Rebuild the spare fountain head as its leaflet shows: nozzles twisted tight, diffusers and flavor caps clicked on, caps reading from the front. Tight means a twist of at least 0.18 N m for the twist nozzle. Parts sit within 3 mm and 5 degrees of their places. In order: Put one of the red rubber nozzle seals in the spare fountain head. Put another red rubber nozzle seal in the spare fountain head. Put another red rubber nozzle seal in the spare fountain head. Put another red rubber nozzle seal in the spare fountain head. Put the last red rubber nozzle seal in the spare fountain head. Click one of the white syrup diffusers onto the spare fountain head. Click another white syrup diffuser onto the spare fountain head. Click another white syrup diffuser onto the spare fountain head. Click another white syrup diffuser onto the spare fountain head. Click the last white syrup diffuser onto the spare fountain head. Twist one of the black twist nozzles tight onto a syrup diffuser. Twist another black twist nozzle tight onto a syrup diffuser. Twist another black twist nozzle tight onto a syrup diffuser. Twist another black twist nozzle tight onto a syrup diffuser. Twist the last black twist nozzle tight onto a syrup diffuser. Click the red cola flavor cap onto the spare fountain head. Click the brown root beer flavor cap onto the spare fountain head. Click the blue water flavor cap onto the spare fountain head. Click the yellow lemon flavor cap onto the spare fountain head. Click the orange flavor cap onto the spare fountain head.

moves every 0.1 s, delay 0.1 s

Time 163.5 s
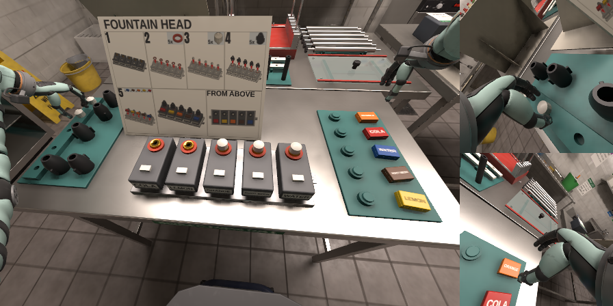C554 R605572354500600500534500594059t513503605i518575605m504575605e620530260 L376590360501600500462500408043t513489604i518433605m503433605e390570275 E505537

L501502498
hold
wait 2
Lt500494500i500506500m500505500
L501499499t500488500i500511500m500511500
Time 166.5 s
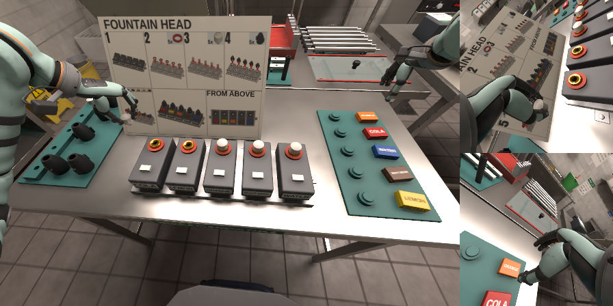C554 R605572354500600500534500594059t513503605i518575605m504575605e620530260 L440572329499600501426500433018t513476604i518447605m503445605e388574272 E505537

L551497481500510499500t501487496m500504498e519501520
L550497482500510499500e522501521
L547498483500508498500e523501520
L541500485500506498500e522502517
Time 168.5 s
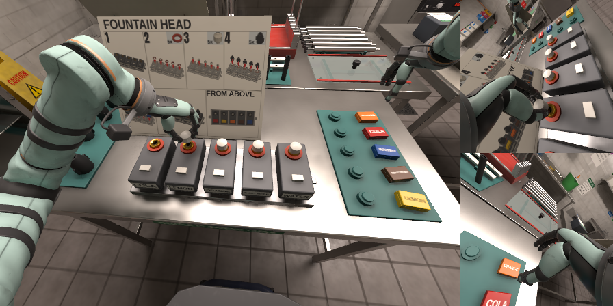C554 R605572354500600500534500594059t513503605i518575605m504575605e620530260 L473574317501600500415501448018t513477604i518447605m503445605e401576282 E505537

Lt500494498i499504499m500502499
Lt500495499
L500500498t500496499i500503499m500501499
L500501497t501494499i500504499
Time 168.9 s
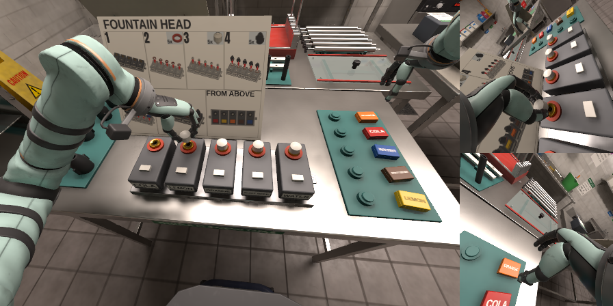C554 R605572354500600500534500594059t513503605i518575605m504575605e620530260 L473574317501600500415501448019t513477604i517447605m503445605e401576282 E505537

L500503497t501492498m501502499
L499505498t501490497i500505498
L499507499i499506498m500503499
L500507499
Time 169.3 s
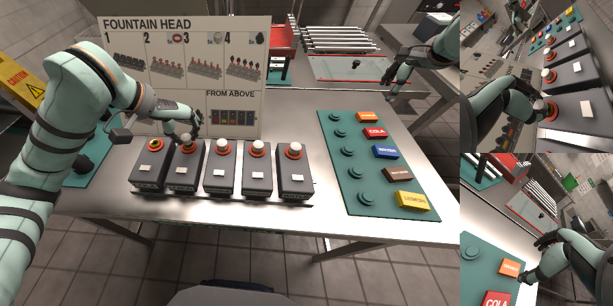C554 R605572354500600500534500594059t513503605i518575605m504575605e620530260 L473577317501600500415501448018t513476604i518447605m504445605e401578281 E505537

L500506499t501487497i499509498m500505499
L499505500t501484496i500510497
L499504500t501482494i500511496m501505498
Lt501482494
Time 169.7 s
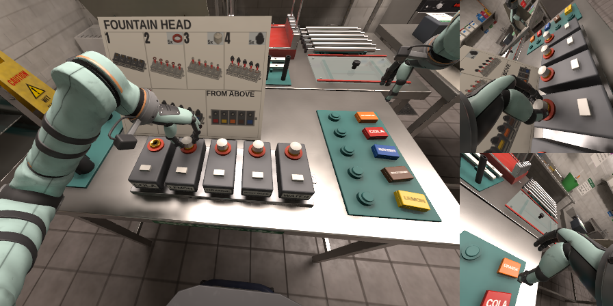C554 R605572354500600500534500594059t513503605i518575605m504575605e620530261 L473579317501600500415501448017t514476604i518447605m503446605e401580281 E505537

L500502500t501483495
L500498500i499510497
L500497500t501481494i499511497m500505499
hold
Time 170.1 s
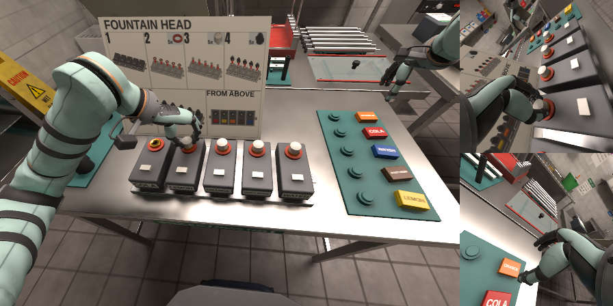C554 R605572354500600500534500594059t513503605i518575605m504575605e620530261 L473579317501600500415501448017t514477604i518448605m504446604e401579281 E505537

Lt500482494m500504499
Lt500484495i499509497
L499498500t500487496i499507497m500503499
Lt499490497i499506498m500502499
Lt499491498i500505499m500501500
Lt500495499i500503500
L500499500t500499500i500501500m500501500
Lt500501500i500499500m500499500
Lt500501500i500498500m500498500
L499493499t500501500i500497500m500497500e503498503
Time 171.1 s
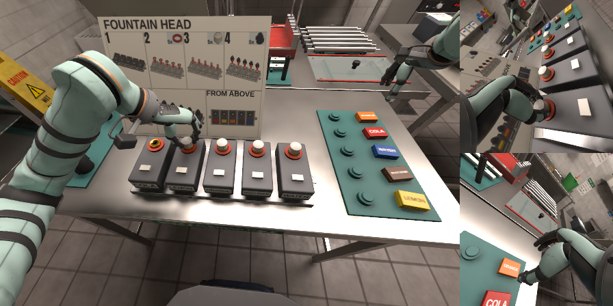C554 R605572354500600500534500594059t513503605i518575605m504575605e620530260 L473579317501600500415501448020t514479605i518446606m503445605e401579281 E505537

L499482499t500502500i500497500m500497500e502489508
L493476500t499508500i500490500m500492500e496482507
L481476501500498500500t499509500i500489500m500490500e488481500
L467480502500493500500e480485490
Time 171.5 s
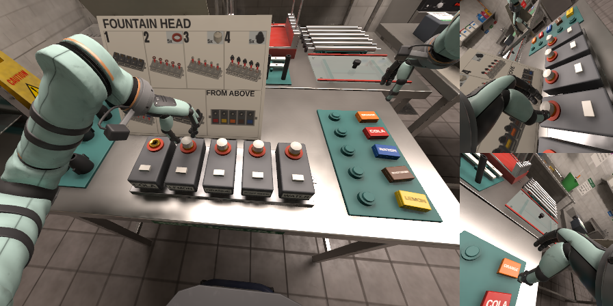C554 R604571354500600500534500594059t513503605i518575605m504575605e620530260 L471571317501600500415501447030t514483605i518440606m503440605e398572282 E505537

L455487504500488500500e473491480
L449494505500485500500e471495474
L447498506500482500500e473498471
L448499509500481501500e478499473
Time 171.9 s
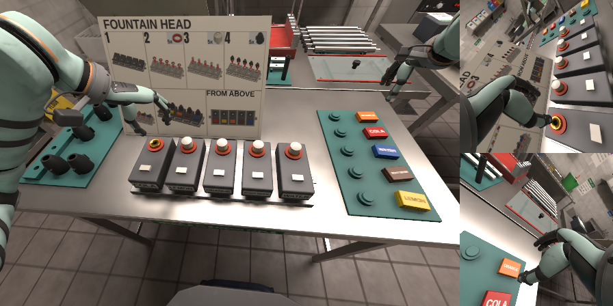C554 R605571354500600500534500594059t513503605i518575605m504575605e620530260 L452567319501600500426501432042t513488605i518433606m503433605e385570271 E505537

L449499512500481501500e483499477
L450499515500481501500e488500482
L450499518500481501500e492500488
L452499522500481501500e496500494
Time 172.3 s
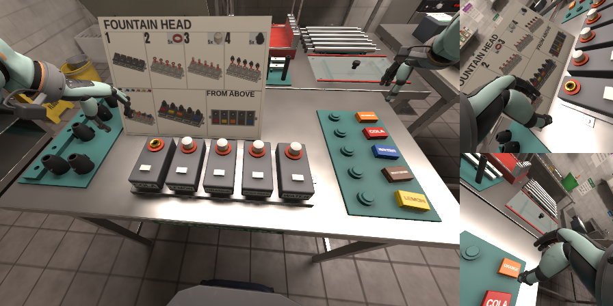C554 R605572354500600500534500594059t513503605i518575605m504575605e620530260 L429567325501600500449501414042t513489605i518433606m503433605e379570262 E505537

L454500526500481501500e500499500
L456499529500481501500e503498506
L459499531500481501500e506498511
L462500535501481501500e510497517
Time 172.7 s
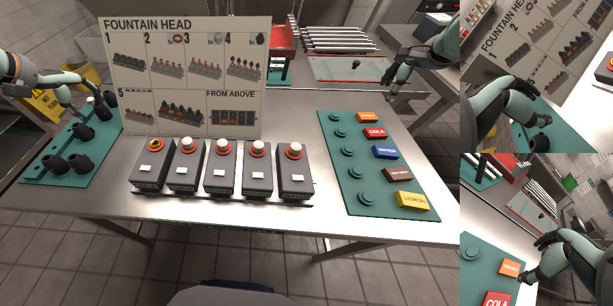C554 R605572354500600500534500594059t513503605i518575605m504575605e620530260 L409567337501600500474500403043t513489605i518433606m503433605e380568263 E505537

L464499538501481501500e514496522
L466499539501481501500e517494526
L468499540501481502500e519491528
L469501541501481502500
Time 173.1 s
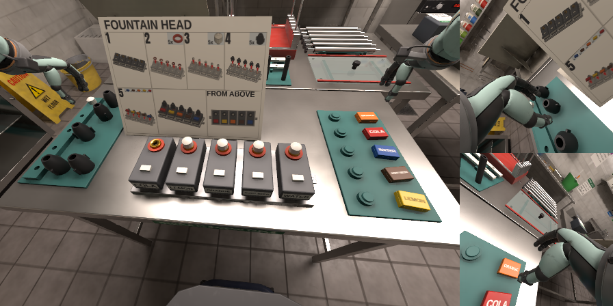C554 R605572354500600500534500594059t513503605i518575605m504575605e620530260 L394567354502600499502499400043t513489605i518433606m503433605e386564273 E505537

L470504541501481501500
L472509538501483502500
L475517533502487503500
L483521523502492502500
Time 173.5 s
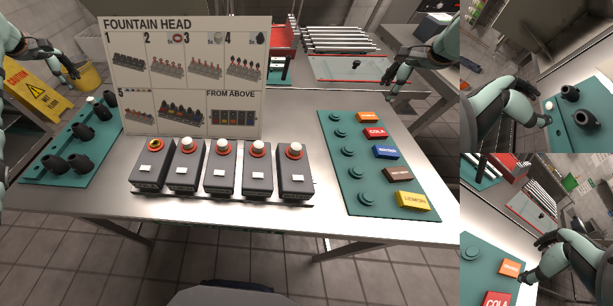C554 R605572354500600500534500594059t513503605i518575605m504575605e620530260 L380571372502600499528498404043t513489605i518433606m503433605e395557284 E505537

L492519511
L497514504501499502500
L499509500
L501505499
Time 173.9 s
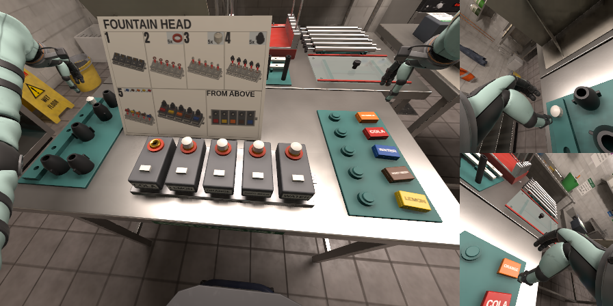C554 R605572354500600500534500594059t513503605i518575605m504575605e620530260 L376579377500600500533500406043t513489605i518433606m503433605e397558286 E505537

L501503498
L501501498
hold
hold
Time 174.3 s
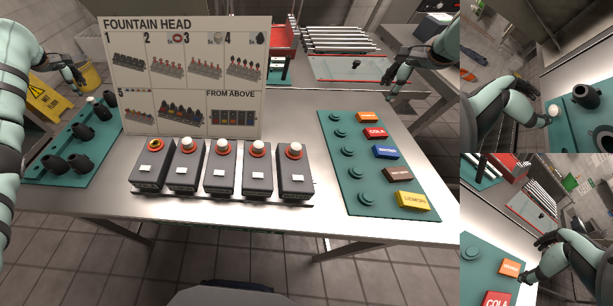C554 R605572354500600500534500594059t513503605i518575605m504575605e620530260 L376580377500600500533500406043t513489605i518433606m503433605e397559286 E505537

hold
hold
hold
L502498497
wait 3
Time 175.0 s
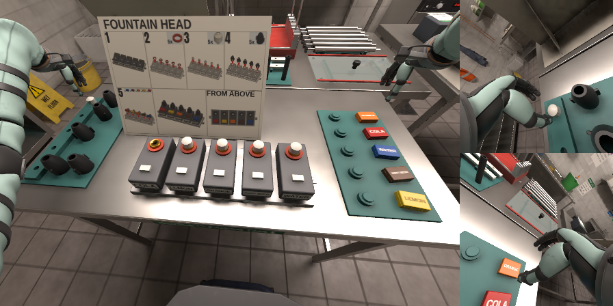C554 R605572354500600500534500594059t513503605i518575605m504575605e620530260 L377580377500600500533500406043t513489605i518433606m503433605e397559285 E505537

L502508498
L503518497
L502521497
L501519498
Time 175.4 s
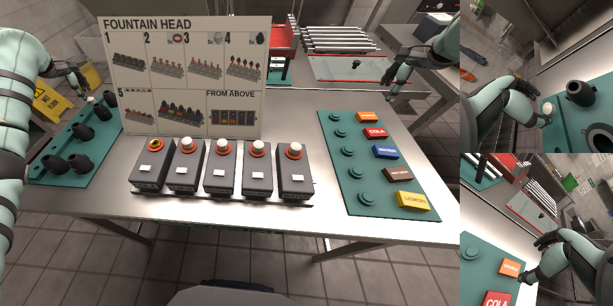C554 R605572354500600500534500594059t513503605i518575605m504575605e620530260 L377587376500600500533500406043t513489605i518433606m503433605e396563284 E505537

L500513499
L500507498
hold
hold
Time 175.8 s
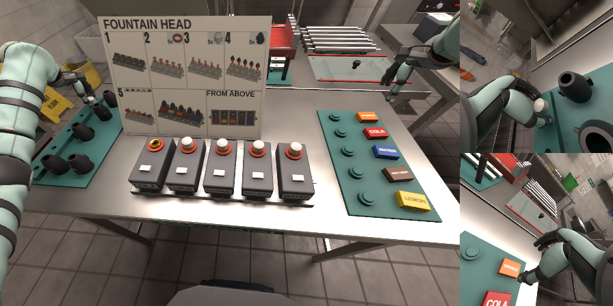C554 R605572354500600500534500594059t513503605i518575605m504575605e620530260 L377591376500600500533500406043t513489605i518433606m503433605e396565283 E505537

hold
L501499499t500496500i500503500m500503500
Lt500490500i500509500m500508500
Lt500487500i500512500m500512500
Lt500496500i500503500m500501500
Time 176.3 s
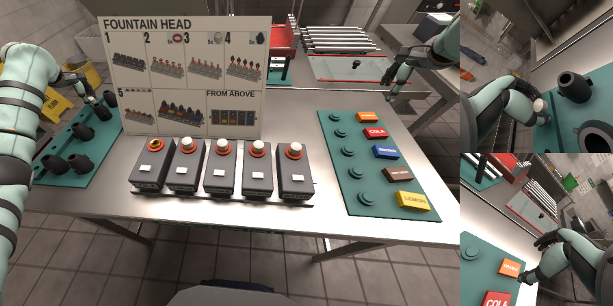C554 R605572354500600500534500594059t513503605i518575605m504575605e620530260 L378592376500600500533500406028t513481605i518440606m503440605e396565283 E505537

Lt501488497i499508498m500504499
Lt500498500i500503500m500504500
Lt500494499i500507499m500504500
L500497498t501487496i500511497m500505499
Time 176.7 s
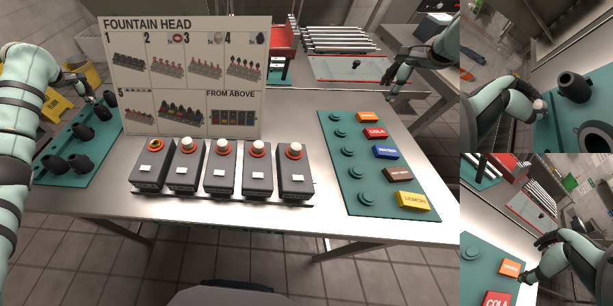C554 R605572354500600500534500594059t513503605i518575605m504575605e620530260 L378592376500600500533500406019t513476604i518445605m503443605e396565283 E505537

L500487498t501483494i499511496m500504498
L501476497m500505498
L502468495t501484495i499511497m501507498
L506467491500501500500
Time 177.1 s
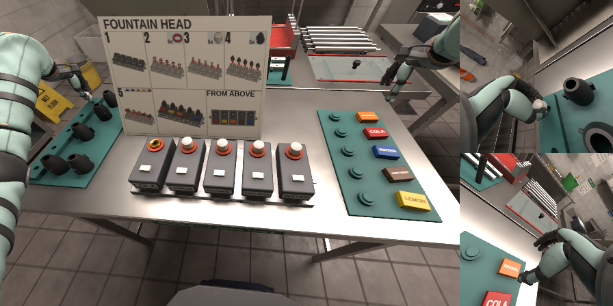C554 R605572354500600500534500594059t513503605i518575605m504575605e620530260 L378583376500600500533500406016t513474603i517447605m503443605e396562284 E505537

L515473480500506500500
L523481468500511499500
L527488461500515499500t501486496i499510497
L529494460499518499500t501487496i499508497m500506498
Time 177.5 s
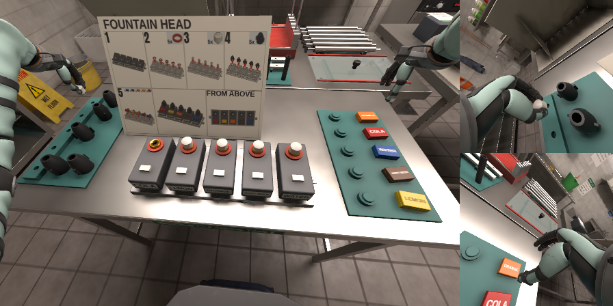C554 R605572354500600500534500594059t513503605i518575605m504575605e620530260 L387575364500600502519502402016t513474604i518448605m504444605e389567276 E505537

L529496460499519499500t501489497i500507498m500505498
L529497460498518499500t501492498i500505499m500504499
L530498460498518499500t501494498i500503499m500503499
L531498461499519499500t500495499
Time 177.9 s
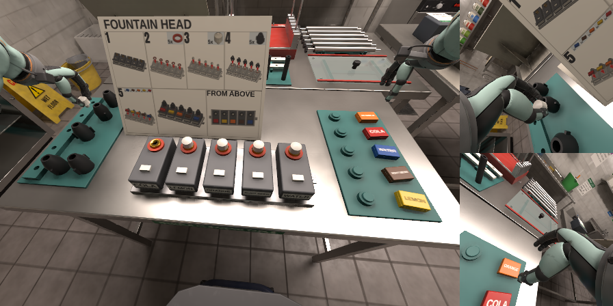C554 R605572354500600500534500594059t513503605i518575605m504575605e620530260 L400574347499600501491501400017t513475604i518447605m503444605e382571265 E505537

L532497463499519499500t500496499i500502499m500502499
L534497464498518499500t500495499
L536497466498518499500t500492498i500504499m500503499e497502493
L538496469499519499500t501489497i499505498
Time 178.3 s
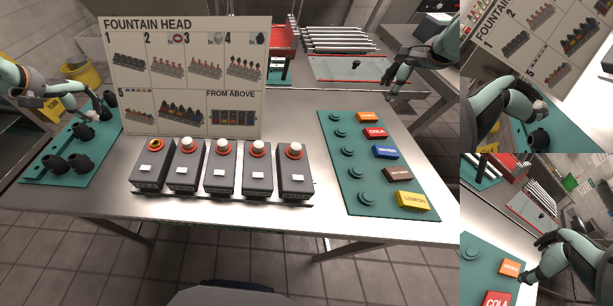C554 R605572354500600500534500594059t513503605i518575605m504575605e620530260 L414573332499600501464501407017t513475604i518447605m503444605e378572258 E505537

L541496473499519499500t501488496i499506498m500504498
L543496476499519499500t501488497i499507498m500505498e504499508
L545496481499519499500m501506498e509501516
L546497486499518499500t501486496i500509498m501507498e513500521
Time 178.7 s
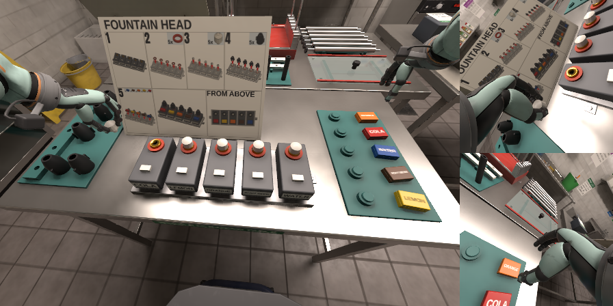C554 R605572354500600500534500594059t513503605i518575605m504575605e620530260 L433572322499600501440500420016t514474604i517447605m503444605e380572261 E505537

L545497490499515499500e515500524
L542498492499511499500t500489497i500507498m500506498e517501523
L531502495499506498500t500492498i499504499m500505499
L519504496t500495499i499502499m500504499
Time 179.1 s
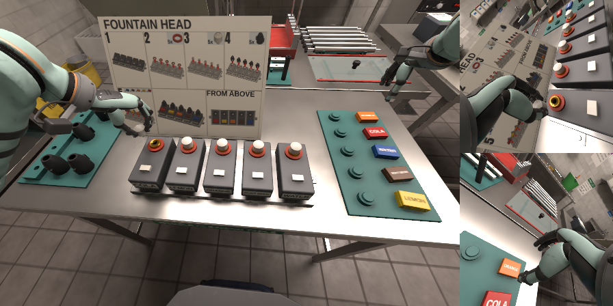C554 R605572354500600500534500594059t513503605i518575605m504575605e620530260 L450572319500600500428500431016t513475604i518448605m503444605e385572270 E505537

L509505497t500497499i500501499m500503499
L503504499t500498499
L500503499i500501500m501502499
L500501499
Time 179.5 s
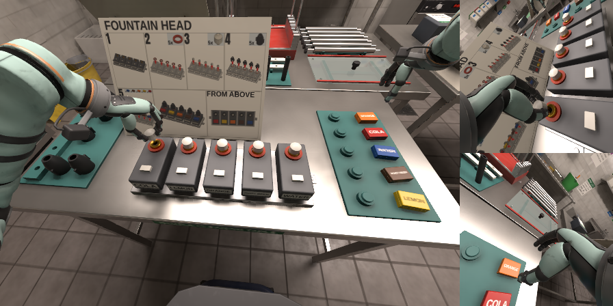C554 R605572354500600500534500594059t513503605i518575605m504575605e620530260 L452575319501600500427500431018t513476604i518448605m503444605e386574270 E505537

Lt500493499i499502500m501502499
Lt500490498i500504499m500504499
hold
Lt500493498i500504499
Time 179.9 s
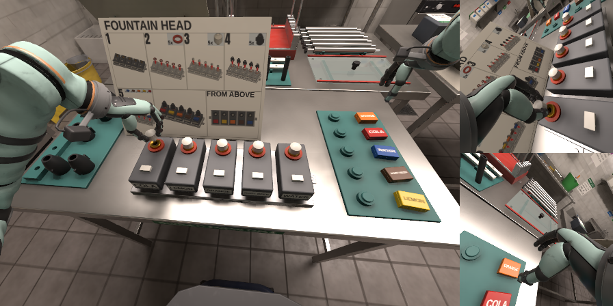C554 R605572354500600500534500594059t513503605i518575605m504575605e620530260 L452575319501600500427500431016t513475604i518447605m503444606e386574270 E505537

Lt500496499i499503499
Lt500497499i499502499m500503498
L499499499i500501500m500503499
Lt500497499
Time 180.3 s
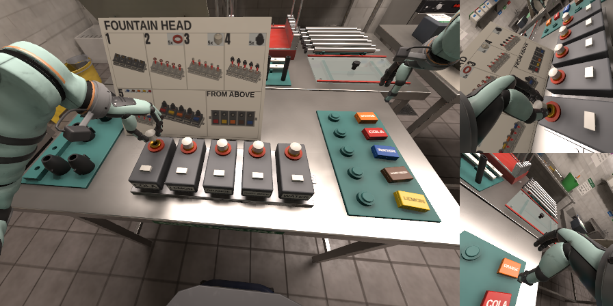C554 R605572354500600500534500594059t513503605i518575605m504575605e620530260 L452575319501600500427500431017t513476604i517448605m503444605e386574270 E505537

L499499500t500495499
Li500502499
hold
Lt500497499
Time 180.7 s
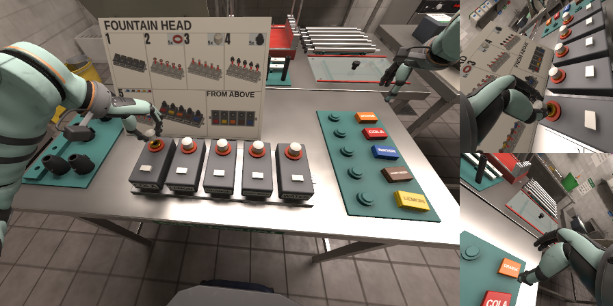C554 R605572354500600500534500594059t513503605i518575605m504575605e620530260 L452575319501600500427500431017t513476604i518448605m503444605e386574270 E505537

L500498498t500496499
L501499497t500495499
L502500496t500492499i499502500
L501500497t500492498i499503499m500504498
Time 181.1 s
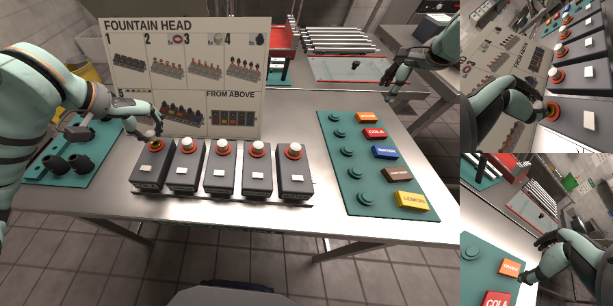C554 R605572354500600500534500594059t513503605i518575605m504575605e620530260 L453575319501600500427500431017t513475604i518447605m503444605e386574270 E505537

L500502499
L500505499t500495499m501504499
L500506499t500497499i500501500m501503499
L499507499t500495499i500502500
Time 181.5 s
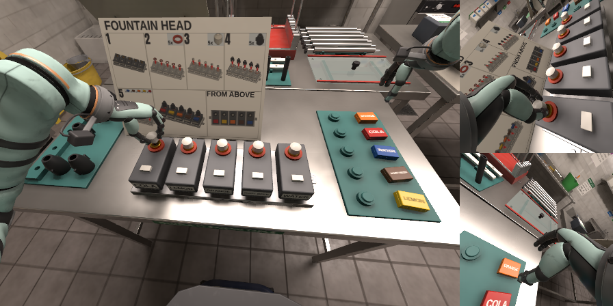C554 R605572354500600500534500594059t513503605i518575605m504575605e620530261 L453577319501600500427501431017t514476605i517448605m503444605e386576269 E505537

L499509500t500492498
L500507500t499495498i500503499e505510500
L500504499t499498500i500501500
Lt499501500i500499500m500501500
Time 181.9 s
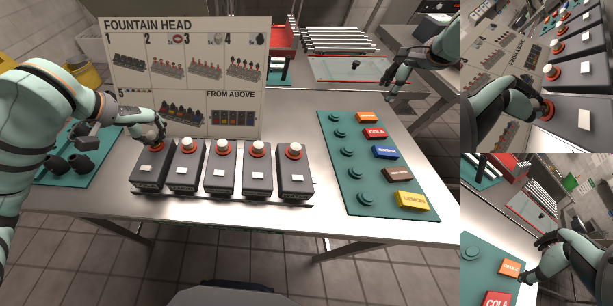C554 R605572354500600500534500594059t513503605i518575605m504575605e620530261 L453580318501600500427500431009t513470603i517450604m504446604e387578268 E505537

L499499499i501500500
L499496500
L499495500t500502501
Lt500502501i500498501
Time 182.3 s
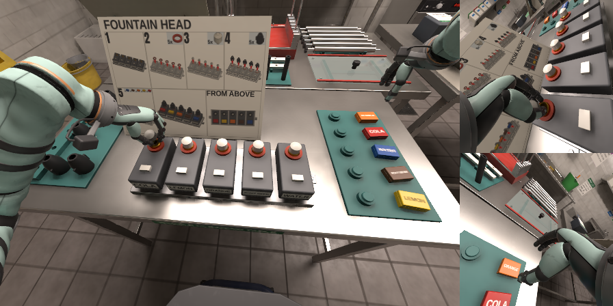C554 R605572354500600500534500594059t513503605i518575605m504575605e620530260 L453579318501600499427500431010t513472603i518450605m504447604e387577268 E505537

L500497498t500504501i500496501m500499501
hold
hold
hold
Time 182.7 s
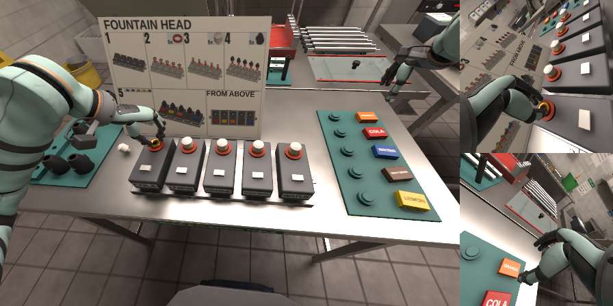C554 R605572354500600500534500594059t513503605i518575605m504575605e620530260 L453579318501600500427500431016t513475604i518446606m504446605e387577268 E505537

hold
hold
hold
hold
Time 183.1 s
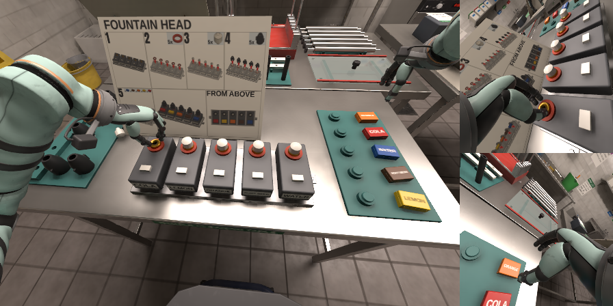C554 R605572354500600500534500594059t513503605i518575605m504575605e620530260 L453579318501600500427500431017t513475604i518446606m504446605e387577268 E505537

hold
L500494499
L500489499
L500489499
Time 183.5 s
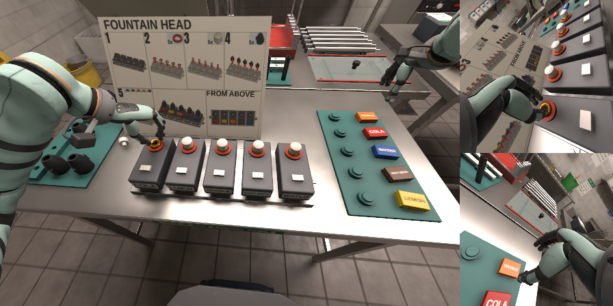C554 R605572354500600500534500594059t513503605i518575605m504575605e620530260 L453577318501600500427500431017t513475604i518446606m504446605e387575269 E505537

L500492499
L499495499
L499497499
hold
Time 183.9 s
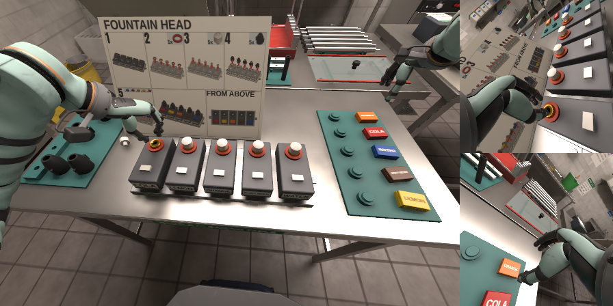C554 R605572354500600500534500594059t513503605i518575605m504575605e620530260 L453575318501600500427500431017t513475604i518446606m504446605e386574270 E505537

hold
hold
L501498499500500504500
L501497499499500508500
L501497499499500510500
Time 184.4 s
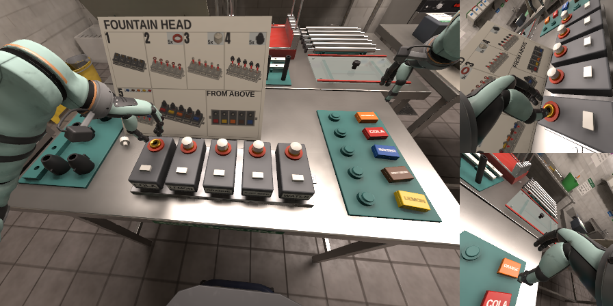C554 R605572354500600500534500594059t513503605i518575605m504575605e620530260 L453575318495600499427495431017t513475604i518446606m504446605e386570272 E505537

L501498499500500509500
L501498499500500505500e505495507
Le504501504
hold
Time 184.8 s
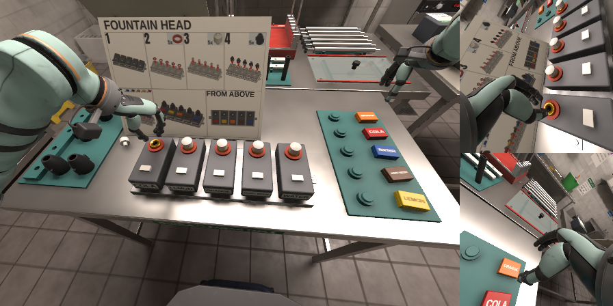C554 R605572354500600500534500594059t513503605i518575605m504575605e620530260 L453575319486599498428489431017t513475604i518446606m504446605e387566274 E505537

hold
hold
L500498498504500498500
L499497497508500496500
L498498497509500495500
